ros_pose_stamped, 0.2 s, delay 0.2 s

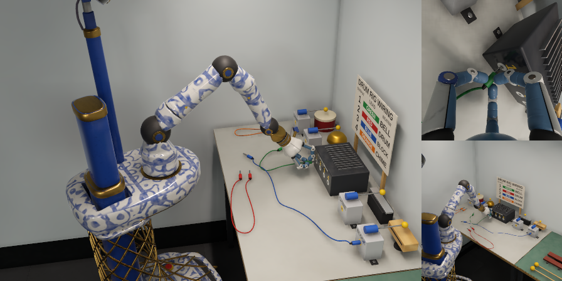R 643 -193 45, 58 -32 -75, -8 -94 33, 13, tips 0 -16 133, 11 6 132, -12 9 133. Base. Camera -485 -1413 1188, 41 75 -53, 86 -51 -6
pose: {position: {x: 0.6425, y: -0.1929, z: 0.0452}, orientation: {x: 0.935, y: 0.012, z: 0.309, w: 0.174}}
gripper: {position: 0.0129}
thumb: {thumb_x: 0.0000, thumb_y: -0.0157, thumb_z: 0.1327}
index: {index_x: 0.0107, index_y: 0.0062, index_z: 0.1316}
middle: {middle_x: -0.0122, middle_y: 0.0091, middle_z: 0.1328}
base: {forward: 0.0000, left: 0.0000, turn_left: 0.000}

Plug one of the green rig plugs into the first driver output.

pose: {position: {x: 0.6427, y: -0.1929, z: 0.0448}, orientation: {x: 0.935, y: 0.012, z: 0.309, w: 0.174}}
gripper: {position: 0.0201}
thumb: {thumb_x: 0.0000, thumb_y: -0.0180, thumb_z: 0.1328}
index: {index_x: 0.0154, index_y: 0.0091, index_z: 0.1325}
middle: {middle_x: -0.0154, middle_y: 0.0099, middle_z: 0.1329}
